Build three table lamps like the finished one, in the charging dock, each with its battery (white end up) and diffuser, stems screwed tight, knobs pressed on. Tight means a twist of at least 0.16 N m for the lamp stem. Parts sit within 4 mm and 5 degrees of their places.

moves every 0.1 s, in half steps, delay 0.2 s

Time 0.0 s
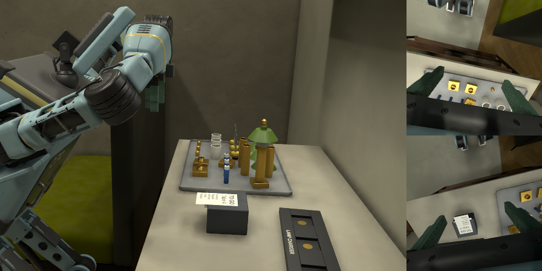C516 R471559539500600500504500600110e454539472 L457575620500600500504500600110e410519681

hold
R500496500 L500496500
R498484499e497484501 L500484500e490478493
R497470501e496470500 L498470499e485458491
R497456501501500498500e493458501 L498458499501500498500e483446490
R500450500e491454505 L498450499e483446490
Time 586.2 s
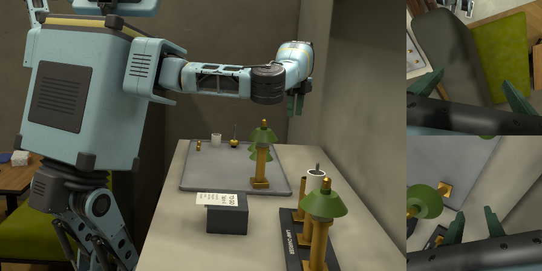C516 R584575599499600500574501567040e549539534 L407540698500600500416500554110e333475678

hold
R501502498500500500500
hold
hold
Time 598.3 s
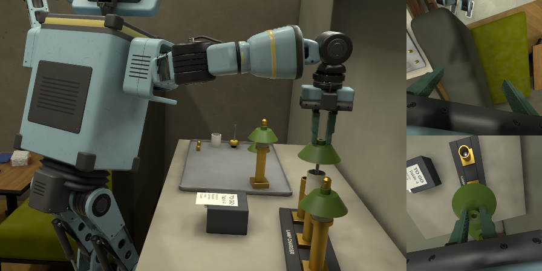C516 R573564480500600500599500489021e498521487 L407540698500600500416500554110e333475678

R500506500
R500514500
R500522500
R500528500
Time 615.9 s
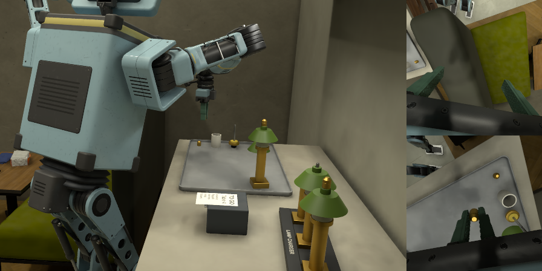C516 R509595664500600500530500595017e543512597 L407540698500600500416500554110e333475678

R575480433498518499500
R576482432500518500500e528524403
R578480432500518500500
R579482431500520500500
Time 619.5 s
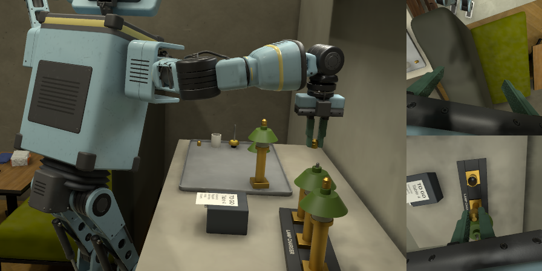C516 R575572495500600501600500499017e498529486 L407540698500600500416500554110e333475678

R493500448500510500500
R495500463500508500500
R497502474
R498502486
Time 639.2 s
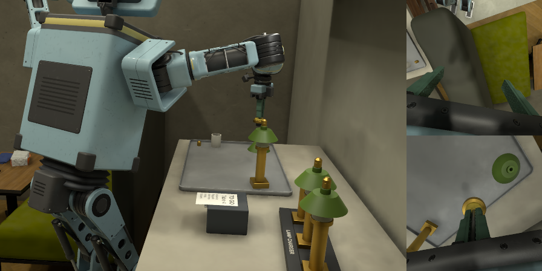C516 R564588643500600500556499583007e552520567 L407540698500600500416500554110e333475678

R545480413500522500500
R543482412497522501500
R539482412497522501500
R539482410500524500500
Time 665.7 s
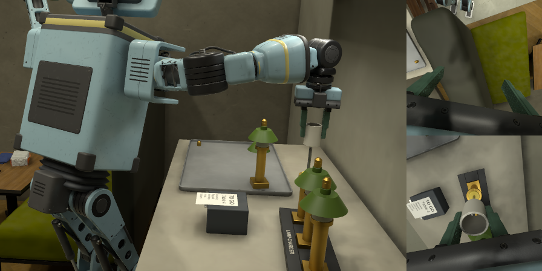C516 R577571511500600500599500489042e504525489 L407540698500600500416500554110e333476678

R500548500
R500544500
R500536500
R499528502
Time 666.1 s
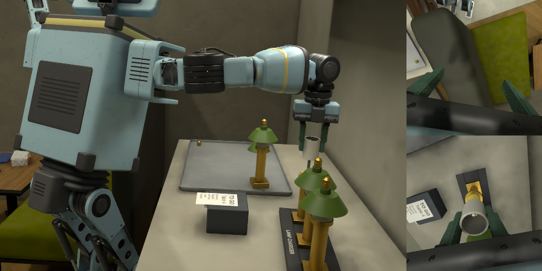C516 R577581511499600500599501489042e503527489 L407540698500600500416500554110e333476678

R499522502
R499516502
hold
hold
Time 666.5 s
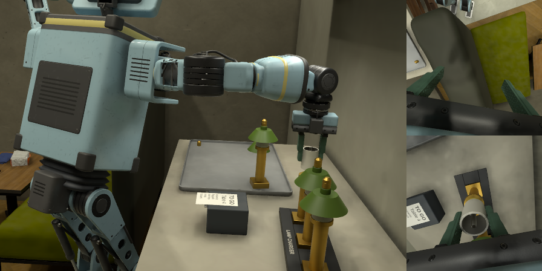C516 R577587511500600500599500489042e503528488 L407540698500600500416500554110e333476678

hold
R498502499
R499504497
R499504497
R498504499
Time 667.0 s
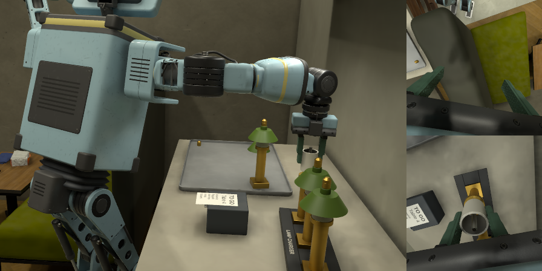C516 R577588511500600500599500489042e503528488 L407540698500600500416500554110e333476678

R500506500
R500506500e500508500
R500504500
R498504499
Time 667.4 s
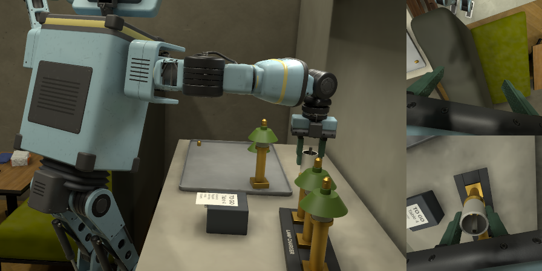C516 R577589511500600500599500489042e503529488 L407540698500600500416500554110e333476678

R498504499
R500504500
R500504500
R500506500
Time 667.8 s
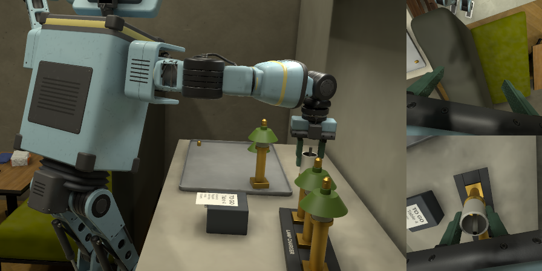C516 R576590511500600500599500489042e503530488 L407540698500600500416500554110e333476678

R500506500
R499506502
R499506502
R500506500
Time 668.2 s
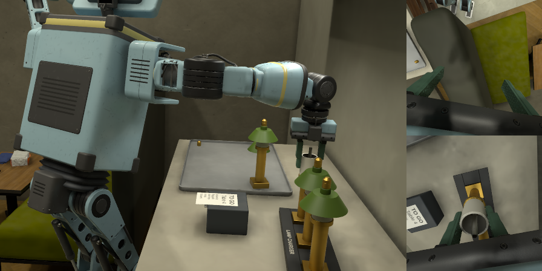C516 R576591511500600500599500489042e503530488 L407540698500600500416500554110e333476678

R500500500
hold
hold
hold
hold
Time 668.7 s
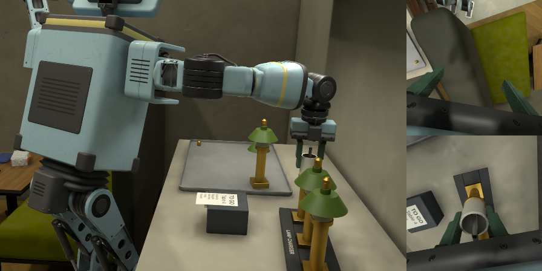C516 R576591511500600500599500489042e503530488 L407540698500600500416500554110e333476678

hold
R500500500500500500514
hold
hold
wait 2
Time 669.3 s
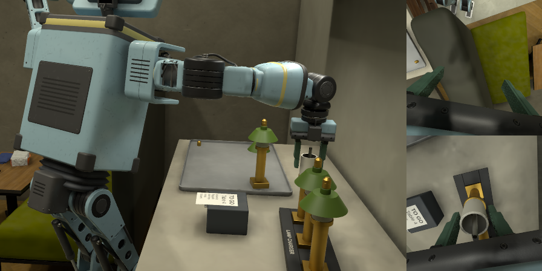C516 R576591511500600500599500489056e503530488 L407540698500600500416500554110e333476678

hold
R500490500
R500480500
R500470500
R499462502
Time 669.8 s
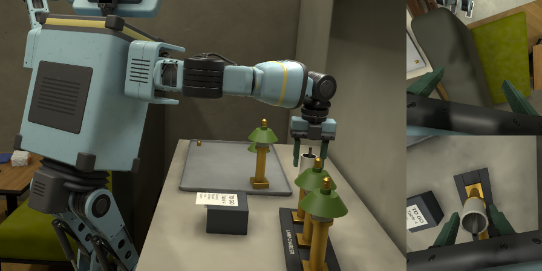C516 R576589511500600500599500489056e503529488 L407540698500600500416500554110e333476678

R501456503
R502454501
R503458499e502494501
R500466500498500499500
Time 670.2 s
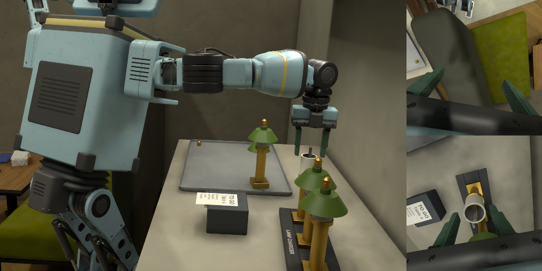C516 R577580512500600500599500489056e503526489 L407540698500600500416500554110e333476678

R500474500
R500482500
R500490500
hold
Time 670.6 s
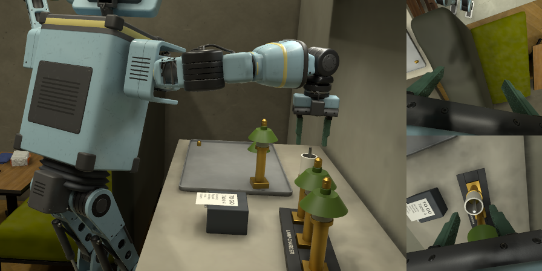C516 R577574512500600499599500489056e503525489 L407540698500600500416500554110e333476678

hold
hold
R502500514500496500503
R503500528500492500500
R505498542500488500496
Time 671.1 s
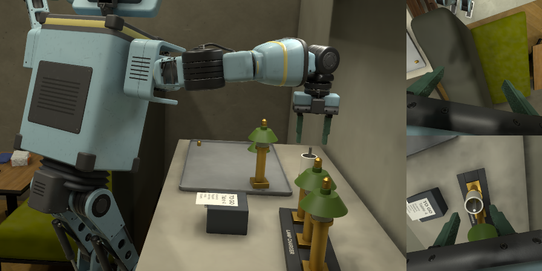C516 R577573513500600499600500490059e504525489 L407540698500600500416500554110e333476678

R507498556500484500500
R508498572500480500496e536508517
R510496582500476500500
R513496592502474501500
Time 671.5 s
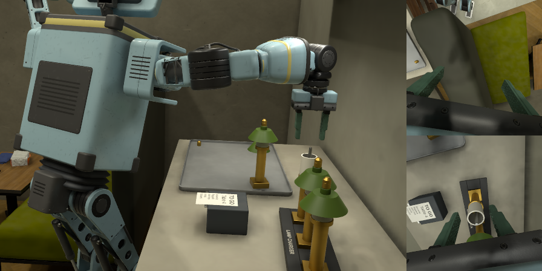C516 R578573524500600499600500502051e509525491 L407540698500600500416500554110e333476678

R510498597502474501496
R510496602500472500500e559512539
R510494602500472500497
R512494603500472500500
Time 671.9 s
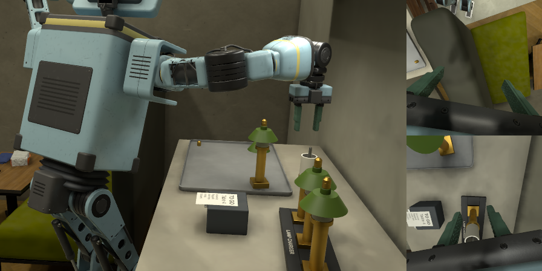C516 R580572545500600500598500521047e520526498 L407540698500600500416500554110e333476678

R510494597500472500500
R508494596500472500500
R506492597502472501496
R506494600502474501500
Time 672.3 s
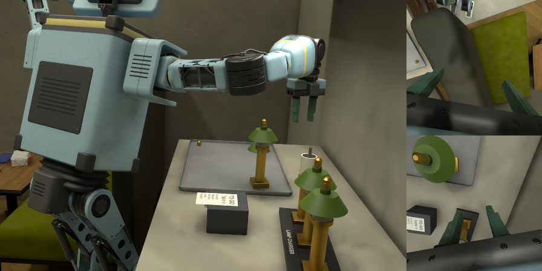C516 R582571566500600499591500542044e533530509 L407540698500600500416500554110e333476678

R508496596500474500500
R507498585500476500500
R505496571500480500496
R503496559501482498500
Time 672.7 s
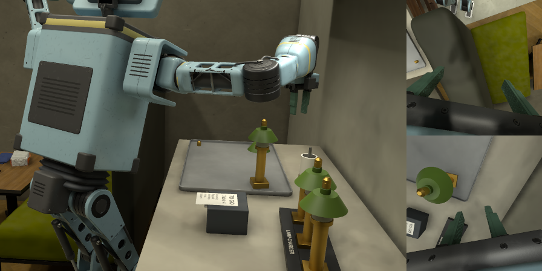C516 R584570587499600500581501558040e544536524 L407540698500600500416500554110e333476678

R503498550501486498500
R504498539500490500500
R504500529500492500500e511500525
R502500514
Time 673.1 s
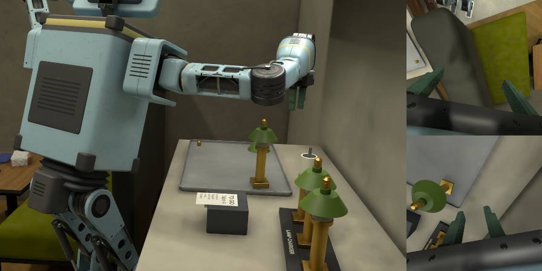C516 R584569598500600500574500567036e549539534 L407540698500600500416500554110e333476678

hold
hold
hold
R502500501
R500502504502498501500
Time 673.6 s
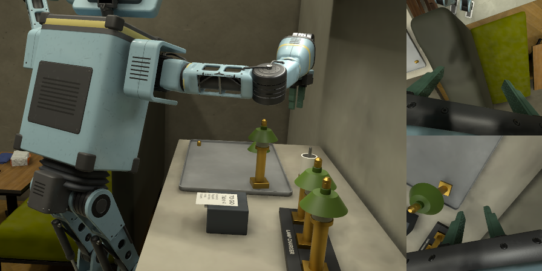C516 R585569600500600500573500568036e549539536 L407540698500600500416500554110e333476678

R498510514501496503500
R494520528501492507500
R489532543502488510500
R485540557503484512500e513508539
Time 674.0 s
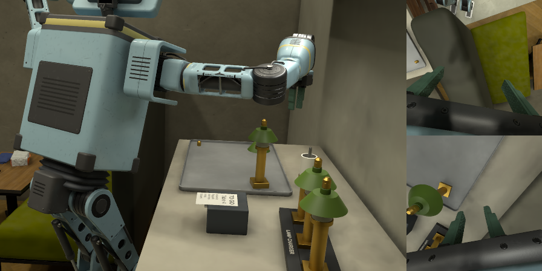C516 R584571603497600501571501570036e550539538 L407540698500600500416500554110e333476678

R481546569504482515500
R476550579506478516500e514506560
R469556587505476518500e513504568
R466558592504476515500e511502576
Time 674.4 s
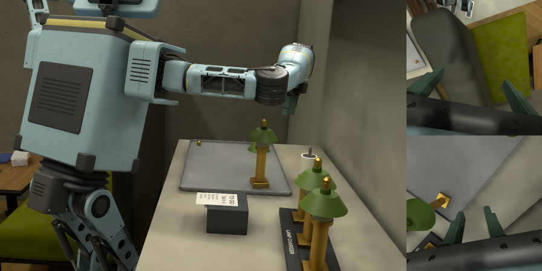C516 R580581617486599502560507580036e553542549 L407540698500600500416500554110e333476678

R462562595502474514500e508504583
R460558596504474511500e503498588
R462554592503476508500e497494587
R464550591503476503500e494490590
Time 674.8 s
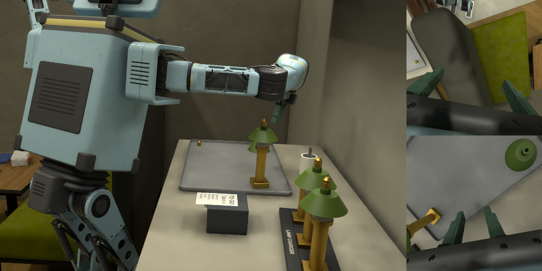C516 R572594637475597500543511590036e555542566 L407540698500600500416500554110e333476678

R469548585503478499500e488486587
R476538579503478497500e483482585
R485526575503480493500e477478582
R493526567503482488500e475478577
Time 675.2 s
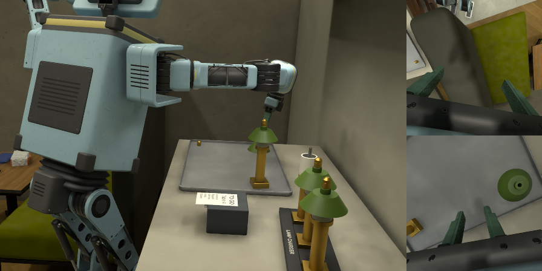C516 R565603656475597498527509596036e552539586 L407540698500600500416500554110e333476678

R499514564505482485500e472474569
R506506558504484482500e471476562
R510496553504486482500e472476555
R512494545503486484500e474480547
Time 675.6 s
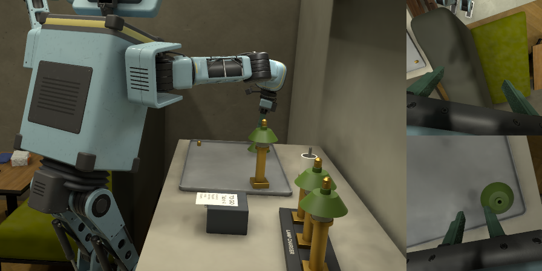C516 R565607670485599497514505599036e546534602 L407540698500600500416500554110e333475678

R514488542505488485500
R513488535504492486500e480482528
R509490524503494488500
R506492516
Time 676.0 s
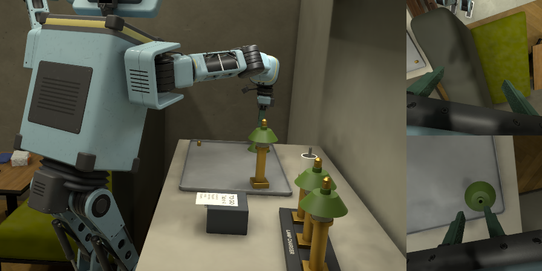C516 R567605679496600499506501600036e541530611 L407540698500600500416500554110e333476678

R505494509502498496500
hold
hold
hold
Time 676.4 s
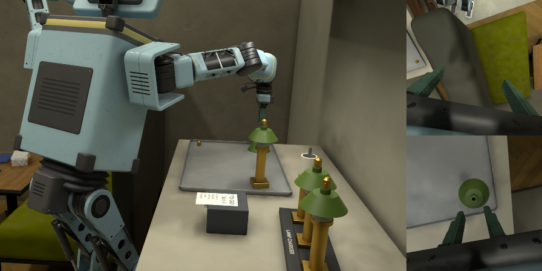C516 R568604681500600500504500600036e540530612 L407540698500600500416500554110e333477678

R498506499
R498514499500500500503
R500524500
R500528500500500500496e500528500
R498536499500500500496
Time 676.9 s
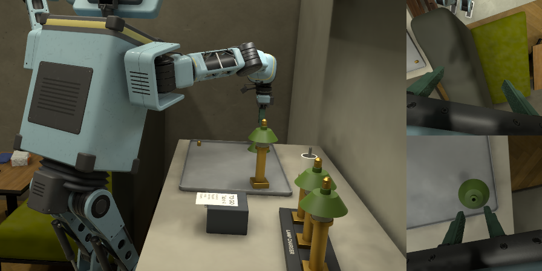C516 R568606681500600500504500600039e540531612 L407540698500600500416500554110e333477678

R500542500
R498548499
R499538502500500500497
R500532500
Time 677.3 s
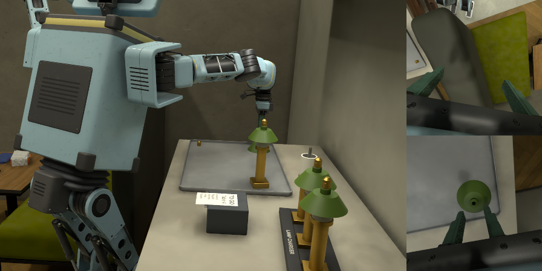C516 R568615681500600500504500600035e539538613 L407540698500600500416500554110e333476678

R500526500
R501518498
R500512500
R500506500
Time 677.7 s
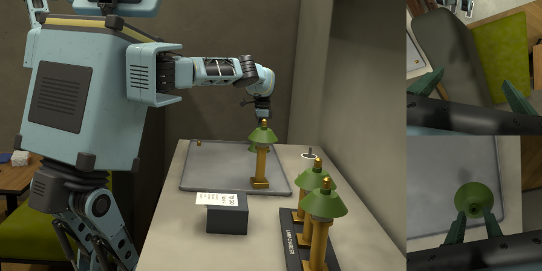C516 R568621681500600500504500600032e538541614 L407540698500600500416500554110e333476678

hold
hold
R500502500
R501504498
R501506498
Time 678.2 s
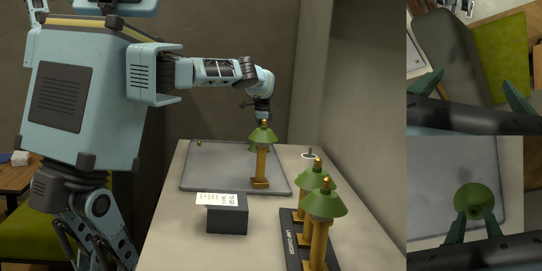C516 R568622681500600500504500600032e538542614 L407540698500600500416500554110e333476678

R500508500
R500508500
R500506500
R502506501
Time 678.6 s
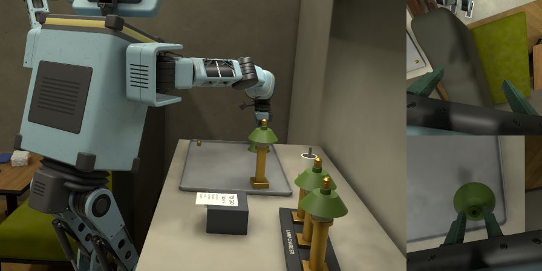C516 R568624681500600500504500600032e538543615 L407540698500600500416500554110e333476678

R500506500
R500506500
R501506498
R501506498
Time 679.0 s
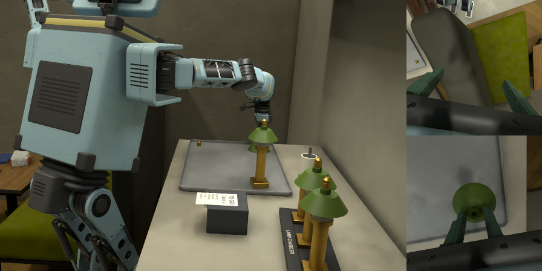C516 R568625681500600500504500600032e538544615 L407540698500600500416500554110e333476678

hold
hold
hold
R500500500500500500494
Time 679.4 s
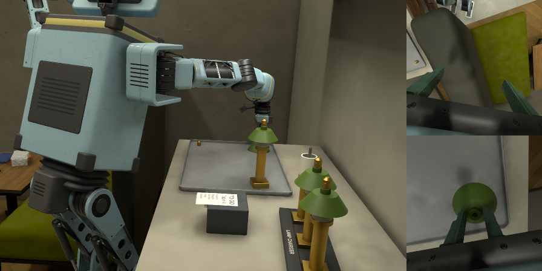C516 R568626681500600500504500600032e538544615 L407540698500600500416500554110e333476678

hold
R500500500500500500494
R500500500500500500494
hold
R500500500500500500494
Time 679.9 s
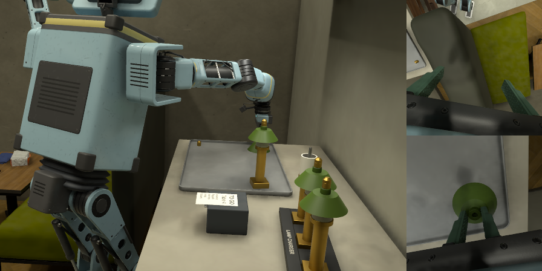C516 R568626681500600500504500600026e538544615 L407540698500600500416500554110e333476678

R500500500500500500494
hold
R500500500500500500494
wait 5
R498486499500502500500
R498472499500506500500
R501454498500510500500
R501442498500514500500
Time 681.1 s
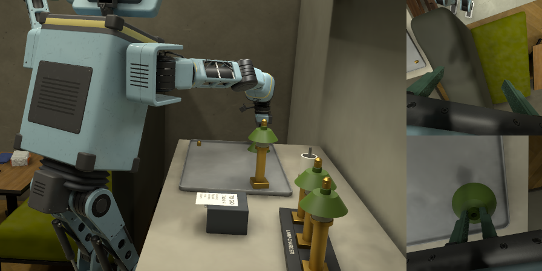C516 R568624681500600500505500600021e538542614 L407540698500600500416500554110e333476678

R502422501502518501500
R501410498499520502500
R504402486500522500500
R507406470500522500500e516436461
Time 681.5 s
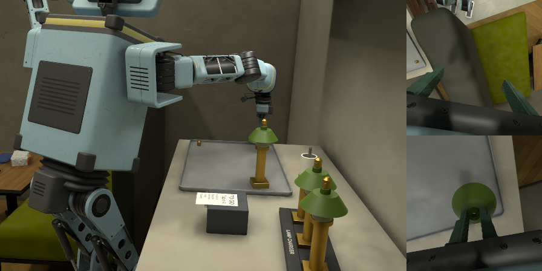C516 R568610680500600501517499599021e541533611 L407540698500600500416500554110e333476678

R515418448500524500500
R520434428499524502500
R525454412499524502500e534476408
R527464404500524500500
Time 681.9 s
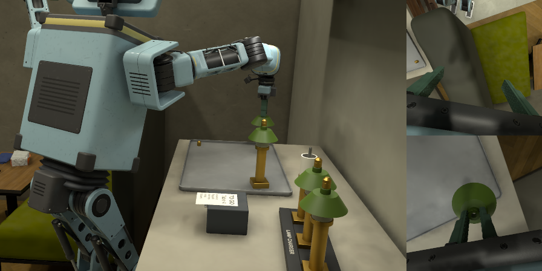C516 R570591672500600500533500594021e545520598 L407540698500600500416500554110e333476678

R527472400500524500500
R526474402499524502500
R526478402499524502500e515512406
R528478403498524499500
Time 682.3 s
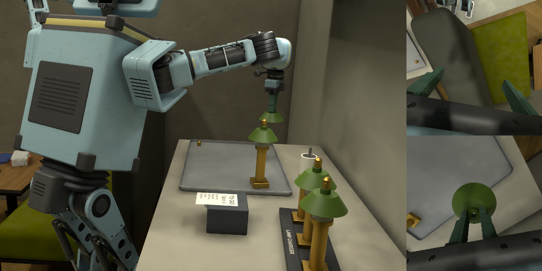C516 R576583652500600501550499587021e551518576 L407540698500600500416500554110e333476678

R528478401498524499500
R526480402499524502500
R523478403499524502500
R523478403500522500500
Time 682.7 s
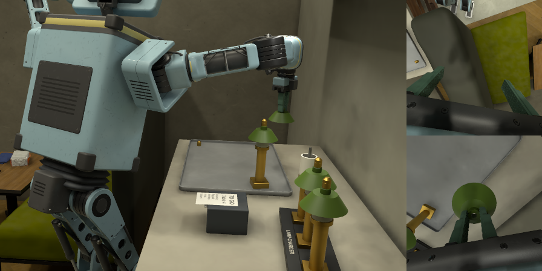C516 R582579630500600500565500576021e552521556 L407540698500600500416500554110e333476678

R522480400498524499500
R519482398500524500500
R516482399500524500500
R513480400497524501500
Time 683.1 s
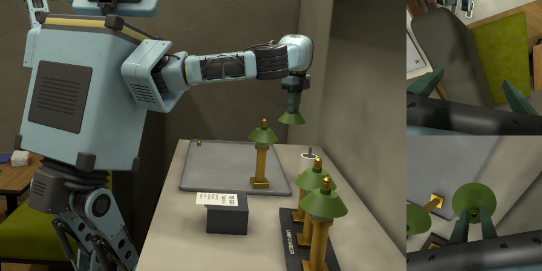C516 R587574609500600500577500563021e550527539 L407540698500600500416500554110e333476678

R510480399497524501500
R505482399500522500500
R500484396500524500500
R495486396497524501500
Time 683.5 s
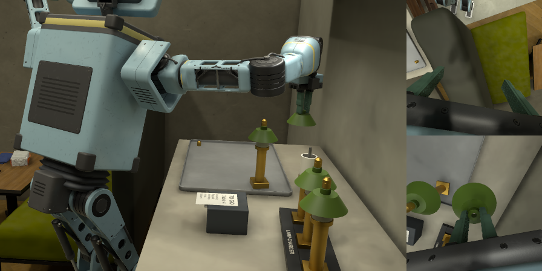C516 R590570587500600501587500549021e544537525 L407540698500600500416500554110e333476678

R492488404497522501500e469530453
R491488410499520502500e467514452
R487488408500522500500e458498448 Le500500500
R484490402498524499500e453492445 Le500504500
